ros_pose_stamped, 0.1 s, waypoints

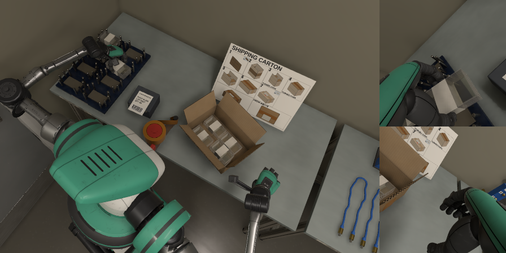R 431 -333 1059, 14 1 -99, 99 8 14, 62, tips 15 8 125, 21 86 125, 4 86 126, -13 86 122, -27 88 109. L 408 470 1005, -9 -1 -100, -99 -13 9, 50, tips 15 -15 124, 24 -80 125, 6 -80 125, -10 -43 56, -22 -42 51. Base. Camera -2 -267 2122, 35 24 -91, 69 -72 8
right_pose: {position: {x: 0.4310, y: -0.3329, z: 1.0593}, orientation: {x: 0.675, y: 0.735, z: 0.053, w: 0.047}}
right_gripper: {position: 0.0624}
right_thumb: {thumb_x: 0.0148, thumb_y: 0.0081, thumb_z: 0.1247}
right_index: {index_x: 0.0211, index_y: 0.0855, index_z: 0.1253}
right_middle: {middle_x: 0.0045, middle_y: 0.0856, middle_z: 0.1257}
right_ring: {ring_x: -0.0125, ring_y: 0.0861, ring_z: 0.1217}
right_little: {little_x: -0.0272, little_y: 0.0885, little_z: 0.1094}
left_pose: {position: {x: 0.4080, y: 0.4699, z: 1.0051}, orientation: {x: 0.753, y: -0.657, z: -0.030, w: 0.033}}
left_gripper: {position: 0.0501}
left_thumb: {thumb_x: 0.0152, thumb_y: -0.0152, thumb_z: 0.1243}
left_index: {index_x: 0.0235, index_y: -0.0802, index_z: 0.1253}
left_middle: {middle_x: 0.0063, middle_y: -0.0804, middle_z: 0.1252}
left_ring: {ring_x: -0.0101, ring_y: -0.0425, ring_z: 0.0558}
left_little: {little_x: -0.0219, little_y: -0.0418, little_z: 0.0508}
base: {forward: 0.0000, left: 0.0000, turn_left: 0.000}

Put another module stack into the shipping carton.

right_pose: {position: {x: 0.4315, y: -0.3323, z: 1.0593}, orientation: {x: 0.672, y: 0.738, z: 0.049, w: 0.045}}
right_gripper: {position: 0.0625}
right_thumb: {thumb_x: 0.0149, thumb_y: 0.0081, thumb_z: 0.1247}
right_index: {index_x: 0.0211, index_y: 0.0854, index_z: 0.1254}
right_middle: {middle_x: 0.0042, middle_y: 0.0849, middle_z: 0.1257}
right_ring: {ring_x: -0.0123, ring_y: 0.0858, ring_z: 0.1212}
right_little: {little_x: -0.0274, little_y: 0.0879, little_z: 0.1095}
left_pose: {position: {x: 0.4346, y: 0.3974, z: 1.0191}, orientation: {x: 0.758, y: -0.650, z: -0.030, w: 0.032}}
left_gripper: {position: 0.0357}
left_thumb: {thumb_x: 0.0161, thumb_y: -0.0315, thumb_z: 0.1215}
left_index: {index_x: 0.0227, index_y: -0.0702, index_z: 0.1242}
left_middle: {middle_x: 0.0061, middle_y: -0.0722, middle_z: 0.1234}
left_ring: {ring_x: -0.0106, ring_y: -0.0421, ring_z: 0.0558}
left_little: {little_x: -0.0215, little_y: -0.0418, little_z: 0.0507}
base: {forward: 0.0001, left: -0.0001, turn_left: 0.000}
